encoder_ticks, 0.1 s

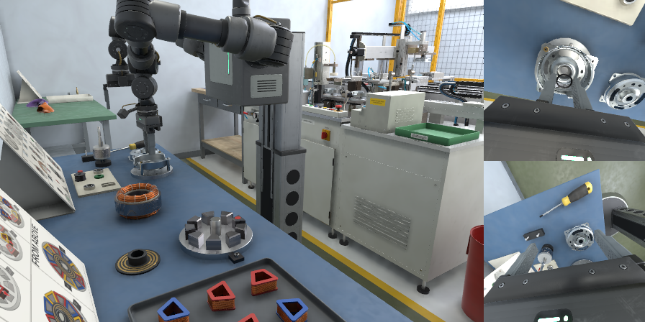R joints 121 39 -119 126 -69 14 83, 440 -270 199, 0 0 -100, -100 0 0, 110. L joints 103 -1 -117 112 -60 2 29, 405 20 82, 0 0 -100, 13 -99 0, 30. Torso joints 795. Base. Camera 596 1175 390, -40 -87 -30, -91 42 -1
3420,2490,693,3477,1258,2207,2995,110,3222,2032,720,3327,1364,2071,2373,30,795,0,0,2048

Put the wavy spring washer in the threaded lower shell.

3420,2490,693,3476,1258,2207,2995,110,3215,2031,716,3324,1366,2066,2370,27,795,0,0,2048
